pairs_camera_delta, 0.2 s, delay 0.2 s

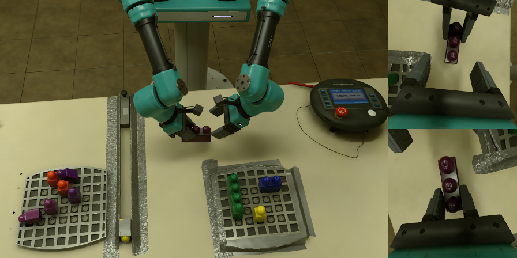R -16 5 1306, 56 45 69, 2 83 -56, 31. L 71 -18 1276, -71 41 57, -3 -82 57, 76. Camera 1168, 1 -56 -83

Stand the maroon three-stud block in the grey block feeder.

R: position x=+0 y=+0 z=+0 grip=-30 | L: position x=+41 y=-21 z=-24 rotation rx=+0.4 ry=+2.7 rz=-7.6 grip=+12
